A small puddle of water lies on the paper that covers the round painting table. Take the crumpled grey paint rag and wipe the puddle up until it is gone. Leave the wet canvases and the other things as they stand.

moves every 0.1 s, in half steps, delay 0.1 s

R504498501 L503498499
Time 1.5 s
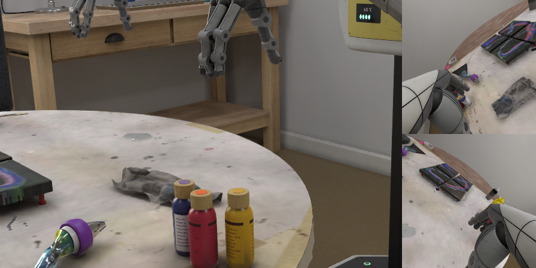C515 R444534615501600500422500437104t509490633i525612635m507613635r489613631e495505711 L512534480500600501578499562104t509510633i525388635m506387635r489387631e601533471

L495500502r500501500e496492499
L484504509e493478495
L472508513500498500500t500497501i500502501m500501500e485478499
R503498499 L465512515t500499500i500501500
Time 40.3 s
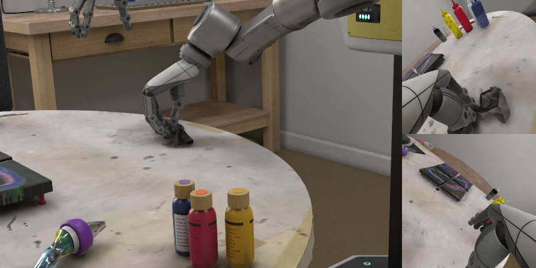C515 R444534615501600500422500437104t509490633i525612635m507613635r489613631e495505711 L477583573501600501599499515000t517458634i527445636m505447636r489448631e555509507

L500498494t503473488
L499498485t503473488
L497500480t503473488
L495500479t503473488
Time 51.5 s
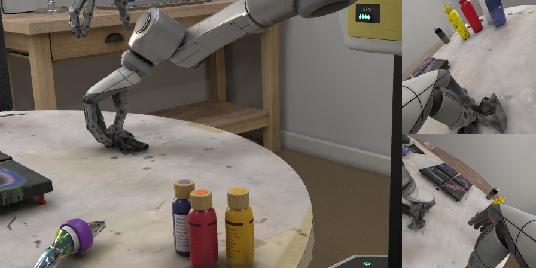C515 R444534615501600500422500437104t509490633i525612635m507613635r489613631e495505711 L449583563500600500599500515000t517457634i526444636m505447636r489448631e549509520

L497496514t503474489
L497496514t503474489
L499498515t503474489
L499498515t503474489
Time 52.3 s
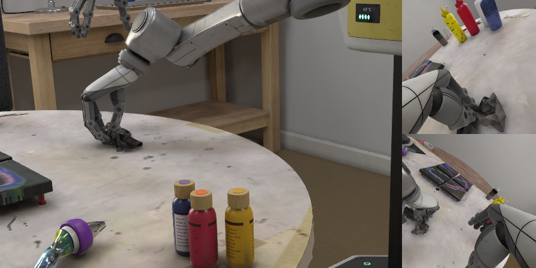C515 R444534615501600500422500437104t509490633i525612635m507613635r489613631e495505711 L447583569500600501599500515000t517457634i526444636m505447636r489448631e547510526

L501496515t503474489
L500498517t503474489e493498523
L498498516t503474489
L497496514t503474489
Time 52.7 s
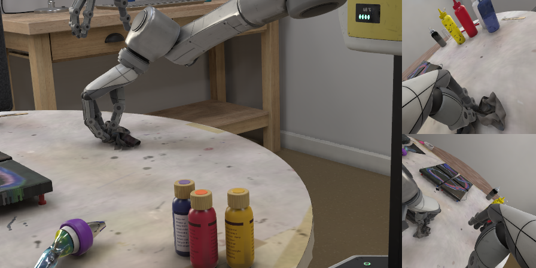C515 R444534615501600500422500437104t509490633i525612635m507613635r489613631e495505711 L447583572500600500599500515000t517457634i526444636m505447636r489448631e546510529

L499496515t503474488
L501498515t503474488
L501498515t503474489
L501498515t503474489
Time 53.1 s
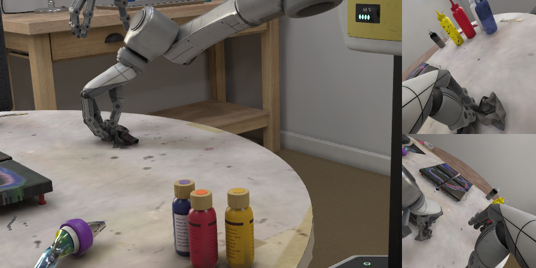C515 R444534615501600500422500437104t509490633i525612635m507613635r489613631e495505711 L446583575500600501599500515000t517457634i526444636m505447636r489448631e545510532

L498498516t503474489
L498498516t503474489
L498496516t503474488
L498496516t503474488
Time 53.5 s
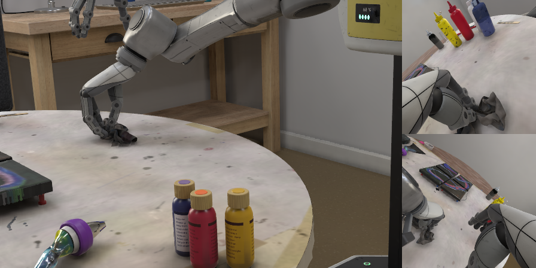C515 R444534615501600500422500437104t509490633i525612635m507613635r489613631e495505711 L445583579500600501599500515000t517457634i526444636m505447636r489448631e544511536

L500498513t503474488
Lt503474489
Lt503474489
Lt503474489
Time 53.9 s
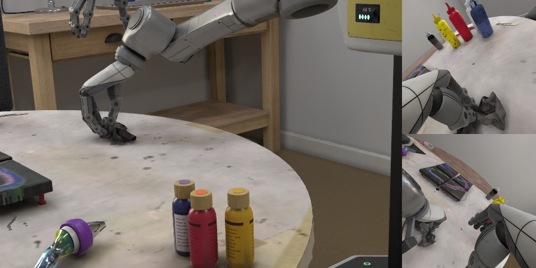C515 R444534615501600500422500437104t509490633i525612635m507613635r489613631e495505711 L444583581500600500599500515000t517457634i526444636m505447636r489448631e544511538

Lt503474489
L505496493t503474489
L507496488t503474488
L509496482t503474488
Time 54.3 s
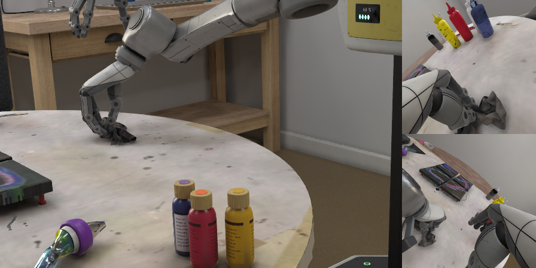C515 R444534615501600500422500437104t509490633i525612635m507613635r489613631e495505711 L444583580500600500599500515000t517457634i526444636m505447636r489448631e544511538

L511498481t503474489
L510496480t503474489
L511496481t503474489
L511496483t503474489
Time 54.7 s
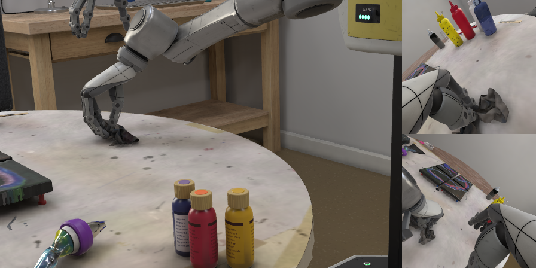C515 R444534615501600500422500437104t509490633i525612635m507613635r489613631e495505711 L446583576500600500599500515000t517457634i526444636m505447636r489448631e545511533

L513498483t503474488
L511498483t503474488e499494491
L511498483t503474488
L511498483t503474489
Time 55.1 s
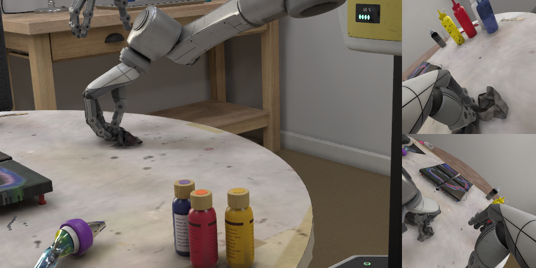C515 R444534615501600500422500437104t509490633i525612635m507613635r489613631e495505711 L447583573500600500599500515000t517457634i526444636m505447636r489448631e546510529

L513500483t503474489
L513498483t503474489
L513498481t503474489
L514498484t503474489
